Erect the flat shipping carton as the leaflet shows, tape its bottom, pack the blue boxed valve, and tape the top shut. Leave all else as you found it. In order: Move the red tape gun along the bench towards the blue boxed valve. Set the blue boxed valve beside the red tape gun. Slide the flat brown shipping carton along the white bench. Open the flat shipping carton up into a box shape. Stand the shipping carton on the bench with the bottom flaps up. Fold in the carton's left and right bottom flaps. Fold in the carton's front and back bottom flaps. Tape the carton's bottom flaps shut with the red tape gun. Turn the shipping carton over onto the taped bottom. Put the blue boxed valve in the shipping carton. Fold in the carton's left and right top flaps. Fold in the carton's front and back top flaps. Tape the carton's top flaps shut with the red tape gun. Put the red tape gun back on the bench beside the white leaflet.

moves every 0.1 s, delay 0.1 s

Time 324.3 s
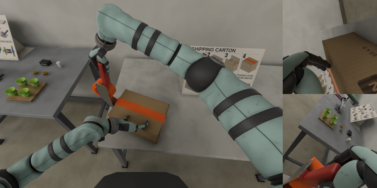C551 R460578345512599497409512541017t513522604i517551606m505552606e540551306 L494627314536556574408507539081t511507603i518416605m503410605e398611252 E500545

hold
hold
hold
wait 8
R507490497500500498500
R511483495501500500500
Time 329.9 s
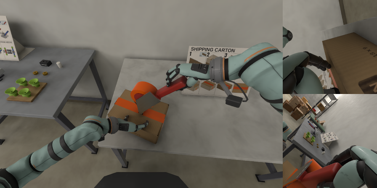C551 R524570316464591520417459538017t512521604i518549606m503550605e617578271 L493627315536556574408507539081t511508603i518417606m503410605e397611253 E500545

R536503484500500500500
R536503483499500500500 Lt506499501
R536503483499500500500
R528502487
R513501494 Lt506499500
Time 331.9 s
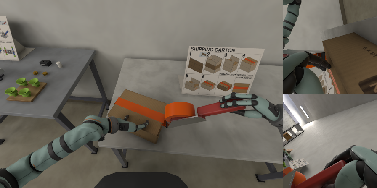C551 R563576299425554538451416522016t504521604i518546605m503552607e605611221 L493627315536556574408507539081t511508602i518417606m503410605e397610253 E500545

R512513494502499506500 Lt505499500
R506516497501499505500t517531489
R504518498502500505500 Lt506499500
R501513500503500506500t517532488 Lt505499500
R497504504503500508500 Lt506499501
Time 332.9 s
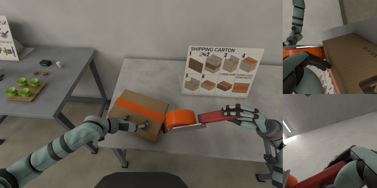C551 R567585298414530542473404512017t506518604i518545605m504551607e590620216 L493627315536556574408507539081t511508603i518418606m503410605e396611253 E500545

hold
Lt504499501
Lt502498500
Lt506499500
Lt505499500
Rt519536486 Lt506499500
Lt505499500
Lt506499501
Lt505498501
Lt506498501
Lt505498500
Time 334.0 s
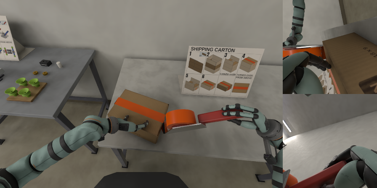C551 R567585298415530542472405512017t507518604i518545605m504551607e590620216 L493627315536556574408507539081t511508603i518418606m503410605e396611253 E500545

R499498504 Lt505499500
R501498510 Lt506499500
R503497514501499504500 Lt505499501
R504497515 Lt505499500
R503498511501500504500
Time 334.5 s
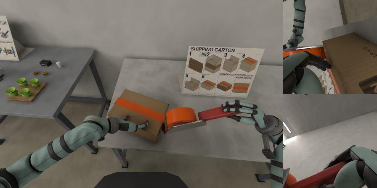C551 R569585302414529541473404511018t508518604i518545605m504551607e591620220 L493627315536556574408507539081t511508603i518418606m503410605e396611253 E500545

hold
Lt502498500
hold
R499497501 Lt504499501
hold
Lt506499501
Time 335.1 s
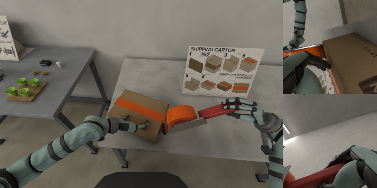C551 R569585304414528542474404511018t510518605i518546605m503551607e592620223 L493627315536556574408507539081t511507602i518418606m503410605e397611253 E500545

Lt505499500
Lt504499500
Rt516536485i498478487m501487492 Lt505499500
Lt506499500
Lt505499500
Lt506499500
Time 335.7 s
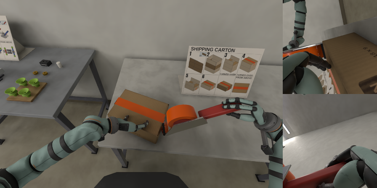C551 R569585304414528542474404511018t512518605i518546605m505550606e592620223 L493627315536556574408507539081t511507602i518418606m503410605e397611253 E500545

Lt505499500
R499499503501501503500 Lt506499501
R502499508501501504500t507534487
R504498511501500505500t500533487i499476486m499494496
R504498511501500504500t494532489m499498499 Lt505499500
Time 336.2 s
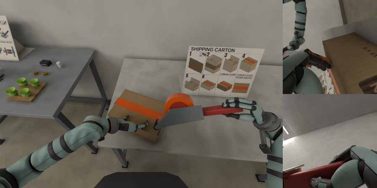C551 R570585306413526542476403510013t528519604i517547605m505543602e591620224 L493627315536556574408507539081t511507603i518418606m503410605e397611253 E500545

R504498511501500504500t491532489m499500500 Lt502499500
R504498511 Lt505499500
R502498508501501503500t491533488i500477487 Lt505499500
Rt491533488 Lt505499500
hold
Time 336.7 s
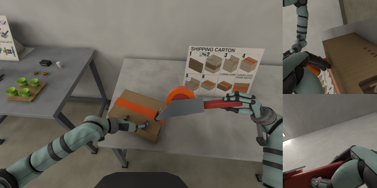C551 R572585311412522542480403509014t525519604i516547605m503543602e592620230 L493627315536556574408507539081t511507602i518418606m503410605e397611253 E500545

R499498500
Rt498534487i499476487m501492496
Rt505534487m501488494
hold
hold
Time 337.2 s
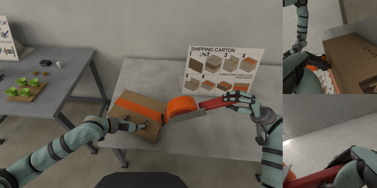C551 R573585312412521543481402508018t508519604i518546605m503551606e591620230 L493627315536556574408507539081t511508602i518418606m503410605e397611253 E500545

Rt510534487i499478488
hold
hold
Rt511535487
hold
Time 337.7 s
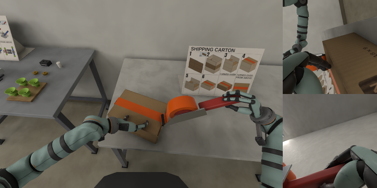C551 R573585312412521543481402508018t509519604i517546605m502551606e591621230 L493627315536556574408507539081t511508602i518418606m503410605e397611253 E500545

hold
R499499500501500502500
R500499500502500505500
R500499500502500505500
R499498501
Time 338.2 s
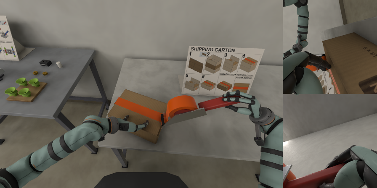C551 R573585312412518543484402507018t509518605i517546605m502551606e590621230 L493627315536556574408507539081t511508602i518418606m503410605e397611253 E500545

hold
R499498500
Rt512535486
R499499500500500502500
R499503500
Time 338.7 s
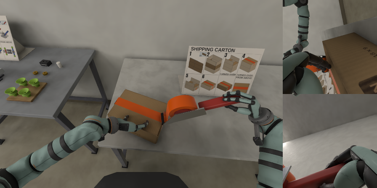C551 R573585312411517544485401506018t509518605i517546605m502551606e590621230 L493627315536556574408507539081t511508602i518418606m503410605e397611253 E500545

R499510500500500503500e490504502
R499514500e483507505
R499515500501500503500e481507507
R498510500e486504505
R498503500m501490495e494501503
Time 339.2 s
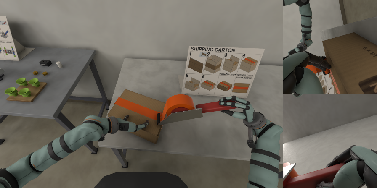C551 R573592312411513544488401505018t514518605i517547605m502549605e583624232 L493627315536556574408507539081t511508602i518418606m503410605e397611253 E500545

R498498495499503497500e497501494
R496495488498508491500t504535486m502492496e496502483
R494494484498510488500e493502477
R493494483499510488500
R494494483499510488500t500535487i500477487
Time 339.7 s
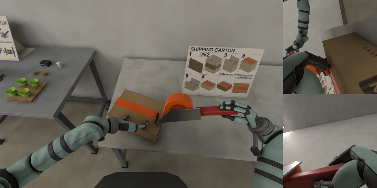C551 R571592307420527553474404510016t518518605i517547605m504547604e580625226 L493627315536556574408507539081t511507602i518418606m503410605e397611253 E500545

R494494484498510488500t499535486m500495498e497499474
R494492486497509488500e506495474
R495488488497508487500t497535487e513492478
R497483491497506486500e520491488
R499478493495503485500e529488497
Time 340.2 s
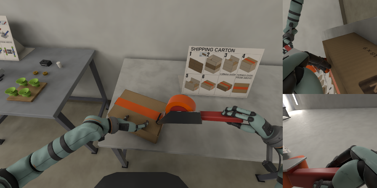C551 R569588299440547564454413520015t519518605i517546605m504545603e581623212 L493627315536556574408507539081t511507602i518418606m503410605e397611254 E500545

R500474497494502485500t496535486m500498499
R501472502494501485500
R501472507494500485500t499535486m500493497
R500474511494499486500t513534487i499479488m499486493
R501476517494500486500t517533488m499485493
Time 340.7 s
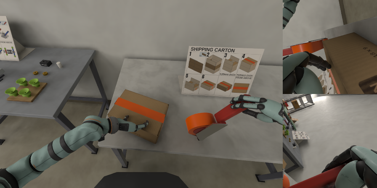C551 R570575299459570558431434531016t501520603i517544604m505553607e604611216 L493627315536556574408507539081t511508602i518418606m503410605e396611253 E500545

R501478522494501486500
R500481525494500486500
R500483527494500486500e527453537
R500488520496500490500m501490495e515467526
R500494508e504487510
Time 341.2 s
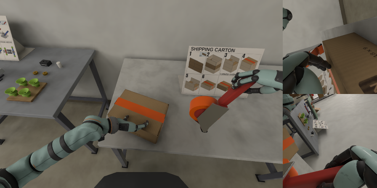C551 R572566312481586548416460538017t512518605i518546605m503549605e626586235 L493627315536556574408507539081t511508602i518418606m503410605e396610253 E500545

Re500499502
Lt506499501i506509502
R499498500500500500500 Lt504499501
Lt505499501
Lt504499500
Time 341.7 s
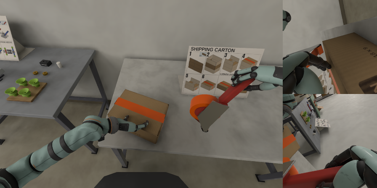C551 R572566313482586548416462538017t513518605i518546605m505549605e627583237 L493627315536556574408507539081t511507603i517418606m503410605e396611253 E500545

Lt506499500i507508501
Lt505499500
Li507507501
Lt504499500
Lt506499500
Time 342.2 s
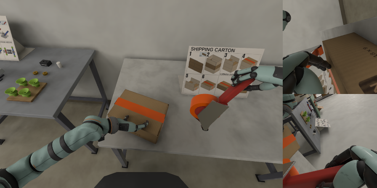C551 R572566313482586548416462538017t513518605i518546605m505549605e627583237 L493627315536556574408507539081t511507602i517418606m503410605e396611253 E500545

Lt505499500
Rm499492496
Li507508501
hold
hold
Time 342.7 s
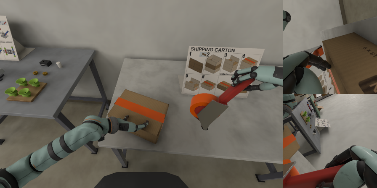C551 R572566313482586548416462538017t513518605i518546605m503549605e627583237 L493627315536556574408507539081t511507602i518417606m503410605e396611253 E500545

Li506509502
Li506510502
hold
hold
hold
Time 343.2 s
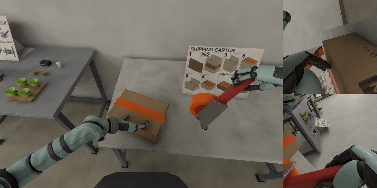C551 R572566313482586548416462538017t513518605i518546605m503549605e627583237 L493627315536556574408507539081t511507602i517418606m503410605e396611253 E500545

hold
hold
hold
hold
hold
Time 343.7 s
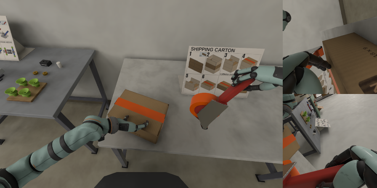C551 R572566313482586548416462538017t513518605i518546605m503549605e627583237 L493627315536556574408507539081t511508602i517418606m503410605e396610253 E500545

Li507509501
hold
Lt504499501
Rt505535486m501493497 Li506510502
Lt504499500
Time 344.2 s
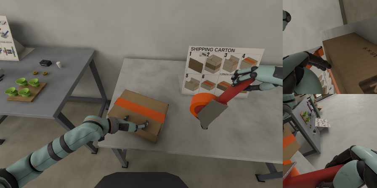C551 R572566313482586548416462538017t513518605i518546605m503549605e627583237 L493627315536556574408507539081t511508602i517418606m503410605e396610253 E500545

hold
Li507509502
Lt506499500i507509501
hold
Li507508501
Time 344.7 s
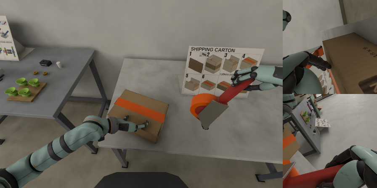C551 R572566313482586548416462538017t512518605i518546605m504549605e627583237 L493627315536556574408507539081t511507602i518418606m503410605e396610253 E500545

hold
Li507509502
hold
hold
hold
hold
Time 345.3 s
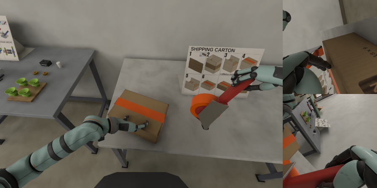C551 R572566313482586548416462538017t512518605i518546605m504549605e627583237 L493627315536556574408507539081t511507602i518418606m503410605e396610253 E500545

Li507508501
hold
hold
Li507508501
hold
hold
Li507509502
Li506510502
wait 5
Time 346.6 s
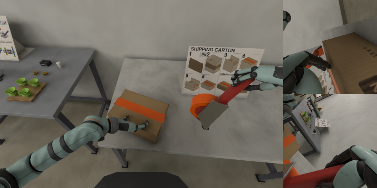C551 R572566313482586548416462538017t512518605i518546605m504549605e627583237 L493627315536556574408507539081t511507602i517418606m503410605e396610253 E500545

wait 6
R516500511499505497500
R534502523497510495500
R540503526496511495500t505536486e503490505
R540503527497511495500
R540503527497511495500
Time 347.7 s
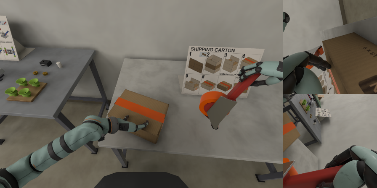C551 R582567319491588546418467547017t513518605i518546605m504549605e628579238 L493627315536556574408507539081t511507602i517418606m503410605e396610253 E500545

R540503527496512495500
R540502527496512494500
R540502526497511494500e501489515
R540502526497512494500e499492517
R540502527497512494500
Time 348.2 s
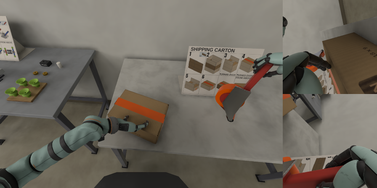C551 R608571335510592538428480566017t513519605i518547605m504549605e630573244 L493627315536556574408507539081t511507602i517418606m503410605e396610253 E500545

R540502527497511494500 Li507509502
R539502527497511494500
R539502527497512494500
R538503525497512494500 Li507508501
R531505521498510493500 Li507507501
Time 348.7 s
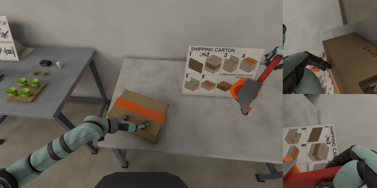C551 R632575350525593527442492581017t514519605i518547605m504549605e628567257 L493627315536557574408507539081t511507602i517418606m503410605e396610253 E500545

R523508517499508493500
R513512511501506494500 Li507506501
R504515504502504493500
R494519498502502493500
R485520494503501493500
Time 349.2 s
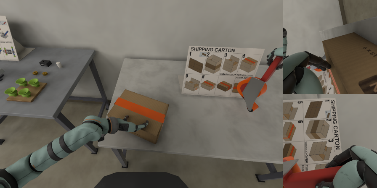C551 R643582357539590521453499588017t514519605i518547605m504549605e625568263 L493627315536557574408507539081t511507602i517417606m503410605e396610253 E500545

R473516487506501489500t502535485e504521475
R463511481507500485500e504522470
R459510479508500484500
R458511479508500484500
R459514480508500483500
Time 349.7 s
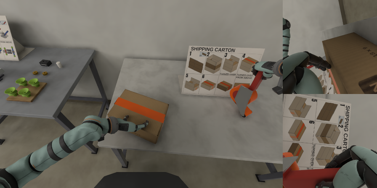C551 R629591350558575530455499589017t514519605i518547605m504549605e626578249 L493627315536556574408507539081t511507602i517417606m503410605e396610253 E500545

R461517481508500483500
R462519481507500485500
R463521482506500487500
R465524483505500491500
R467527483503500495500 Li507507501
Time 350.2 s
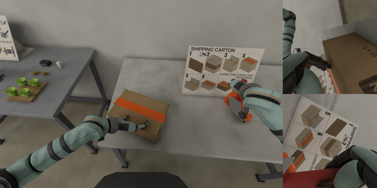C551 R608601340577550540454500589017t511520605i518547605m504551606e620594241 L493627315536556574408507539081t511507602i517417606m503410605e397610253 E500545

R469530484500500500500t507534486m500489495
R471531486498500504500
R473532487496500507500t511533487m500487495
R476533488496500508500 Li507508502
R480534490496500509500t516533487 Li507509502
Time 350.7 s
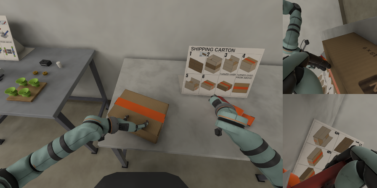C551 R592618331576552539454500589016t504521604i518546605m504553606e610608235 L493627315536556574408506539081t511507602i517417606m503410605e397611253 E500545

R483534493496500509500
R487531494496499508500
R490529495496499507500t514534486i498477487m499490496
R492526497497500507500
R493523497497500507500 Li507508501
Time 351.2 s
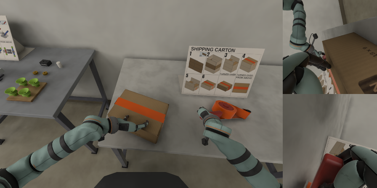C551 R583636327569564535455500589017t510519604i518547605m504549606e603613230 L493627315536556574408507539081t511507602i517417606m503410605e397611253 E500545

R495520498498499506500m501493497
R497516499499499504500t506527492i498481491m501496498
R498508499t500510498i499493497m500499499
R499502500t497500500i499500500m499502501 Li507509502
Rt497499500i499501500m499503501
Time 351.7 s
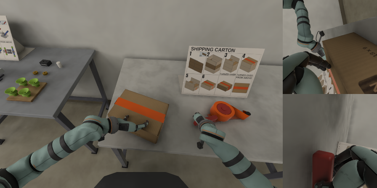C551 R581647326564570533455499589017t515519605i519549606m503548605e601615228 L493627315536556574408507539081t511507602i517417606m503410605e397611253 E500545

Rt498499500i500501500m500503501 Li507510502
Rt499498499i500502499m500503500
Rt499496499i500507499m500507499
Rt499493499i500515499m500512500 Li507509501
Rt500490500i500518500m501514500
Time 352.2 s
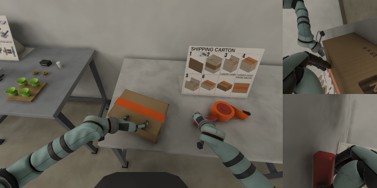C551 R581647326563570533454499589027t513514604i518554605m503554605e602615228 L493627315536556574408507539081t511507602i517417606m503410605e397611253 E500545

Rt500493500m501514500
Rt500498500
Rt500501500 Li507510502
hold
hold
hold
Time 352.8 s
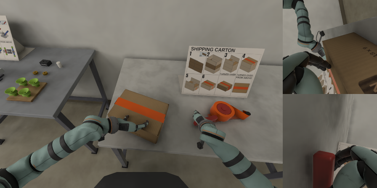C551 R581647326563570533454499589049t513508604i518570605m503570605e602614228 L493627315536556574408507539081t511507602i517417606m503410605e397611253 E500545

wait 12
Li507509502
hold
Li507509501
hold
Li507508501
hold
hold
hold
Li507509502
hold
hold
hold
hold
hold
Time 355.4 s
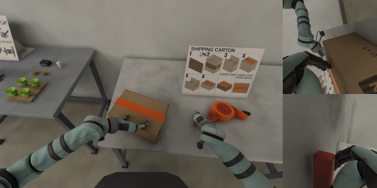C551 R581647326563570533454499589049t513508604i518570605m503570605e602614228 L493627315536556574408507539081t511507602i517417606m503410605e397611253 E500545

hold
Li507508501
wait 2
R494482498499501500500i500501500
R489467495499503500500t500498500i500503500m500502500e495503504
R488467495500506500500t500497500i500504500m500504500
R488474496500509500500t500501500i500499500m500499500
R487481496500512500500m500498500 Li507509502
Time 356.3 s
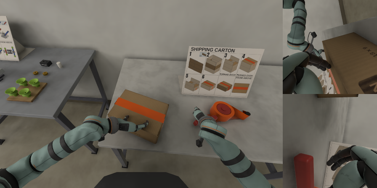C551 R577636324565571529460500592053t513507604i518573605m503572605e599616230 L493627315536556574408507539081t511507602i517417606m503410605e397611253 E500545

R488486496500513500500t500502500
R492492498500509500500
hold
hold
hold
